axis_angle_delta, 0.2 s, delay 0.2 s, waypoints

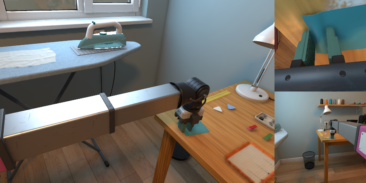R 699 615 764, 1 1 -100, 86 51 1, 23. Camera 576 1 1288, -12 83 -54, 97 21 9

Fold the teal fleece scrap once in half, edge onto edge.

position: -0.1 0.0 -0.2; rotation: 0.50 0.11 -0.86 0.6; gripper: 1.9
